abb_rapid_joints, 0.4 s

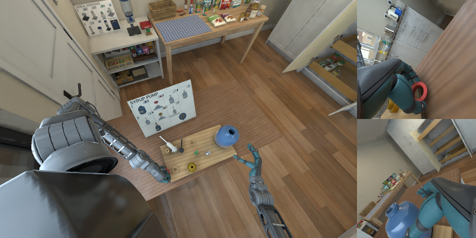R joints 51 40 -95 80 -115 -21 -102, 570 -52 983, 6 96 -27, 100 -6 0, 96, tips 15 -12 123, 21 106 124, 4 106 125, -13 107 122. L joints -21 60 -61 120 -27 -11 -1, 145 118 842, 47 -12 -87, 9 99 -8, 46, tips 16 -16 124, 23 -77 125, 6 -77 125, -10 -40 66. Torso joints 605. Base. Camera 196 51 1669, 25 36 -90, 82 -58 0
T_ROB_R: MoveAbsJ [50.8,40.3,-94.6,79.7,-115.4,-20.6,-101.8], vmax, fine, tool0;
T_ROB_R: g_MoveTo 96.0;
T_ROB_R: Set_thumb [15.0,-12.0,123.1];
T_ROB_R: Set_index [21.1,105.7,124.2];
T_ROB_R: Set_middle [4.0,106.2,125.3];
T_ROB_R: Set_ring [-12.5,106.7,121.6];
T_ROB_L: MoveAbsJ [-20.9,59.6,-60.6,120.5,-27.1,-11.2,-1.5], vmax, fine, tool0;
T_ROB_L: g_MoveTo 46.1;
T_ROB_L: Set_thumb [15.5,-16.1,124.2];
T_ROB_L: Set_index [23.3,-76.8,125.1];
T_ROB_L: Set_middle [6.3,-77.4,125.0];
T_ROB_L: Set_ring [-10.0,-40.3,66.4];
Set_torso [605.4];
Set_base [0.0,0.0,0.0];

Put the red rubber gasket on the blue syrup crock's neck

T_ROB_R: Set_thumb [14.9,-11.9,123.1];
T_ROB_L: MoveAbsJ [-20.9,59.8,-60.6,120.7,-27.1,-11.3,-1.5], vmax, fine, tool0;
T_ROB_L: g_MoveTo 29.1;
T_ROB_L: Set_thumb [15.4,-21.7,123.4];
T_ROB_L: Set_index [23.3,-75.1,125.0];
T_ROB_L: Set_middle [6.3,-74.9,125.1];
T_ROB_L: Set_ring [-10.0,-40.3,63.4];
